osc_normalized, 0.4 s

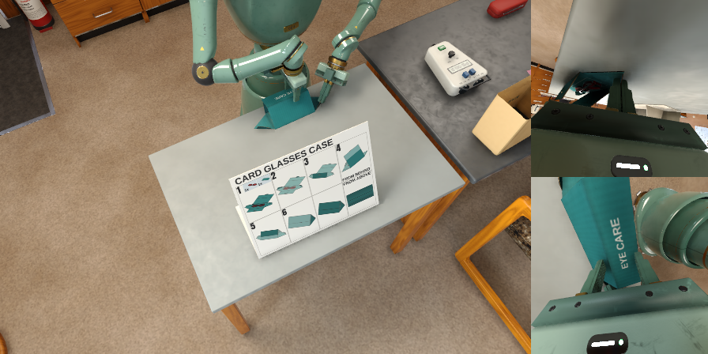R 339 -99 66, -4 0 -100, -100 -1 4, 52. L 386 1 17, 34 -59 -73, 87 50 0, 0. Base. Camera 1178 -553 1201, -45 17 -88, 45 89 -6

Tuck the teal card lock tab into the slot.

[-0.010, 0.001, -0.023, -0.001, -0.147, 0.001, 0.06, 0.000, 0.000, 0.000, 0.000, 0.000, 0.000, 1.00, 0.000, 0.000, 0.000]
